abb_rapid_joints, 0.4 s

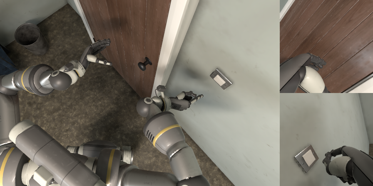R joints 20 132 -1 136 -119 96 12, 462 -465 1259, 77 -47 -43, -52 -85 -1, 0, tips 28 66 79, 24 89 104, 4 34 53, -9 31 50, -18 32 46. L joints 104 21 -62 114 -142 62 -32, 567 -142 1346, 18 -98 -9, -97 -19 12, 81, tips 13 11 103, 18 -89 104, 4 -90 105, -10 -90 102, -24 -88 86. Torso joints 231. Camera 219 -284 2088, 26 2 -97, 7 -100 0
T_ROB_R: MoveAbsJ [20.0,131.7,-0.8,135.8,-119.2,95.9,12.1], vmax, fine, tool0;
T_ROB_R: g_MoveTo 0.0;
T_ROB_R: Set_thumb [27.8,65.6,79.4];
T_ROB_R: Set_index [23.8,89.4,104.1];
T_ROB_R: Set_middle [4.2,33.9,53.4];
T_ROB_R: Set_ring [-8.6,31.2,49.6];
T_ROB_R: Set_little [-18.3,31.8,46.1];
T_ROB_L: MoveAbsJ [104.1,21.1,-62.5,113.8,-141.7,61.5,-31.7], vmax, fine, tool0;
T_ROB_L: g_MoveTo 80.6;
T_ROB_L: Set_thumb [12.7,10.5,103.2];
T_ROB_L: Set_index [18.1,-89.1,103.9];
T_ROB_L: Set_middle [3.5,-89.9,104.9];
T_ROB_L: Set_ring [-10.5,-90.1,102.1];
T_ROB_L: Set_little [-23.6,-87.9,85.7];
Set_torso [230.7];

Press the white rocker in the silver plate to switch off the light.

T_ROB_R: MoveAbsJ [17.5,131.4,-1.0,135.5,-120.8,95.9,13.7], vmax, fine, tool0;
T_ROB_R: Set_thumb [28.2,65.3,80.3];
T_ROB_R: Set_index [24.2,92.8,102.0];
T_ROB_R: Set_middle [4.2,33.9,53.3];
T_ROB_R: Set_ring [-8.7,31.4,49.9];
T_ROB_R: Set_little [-18.0,31.8,46.0];
T_ROB_L: MoveAbsJ [104.0,21.2,-62.5,113.9,-141.6,61.4,-31.8], vmax, fine, tool0;
T_ROB_L: Set_thumb [12.7,10.5,103.3];
T_ROB_L: Set_index [18.0,-89.6,104.1];
T_ROB_L: Set_middle [3.7,-90.5,105.3];
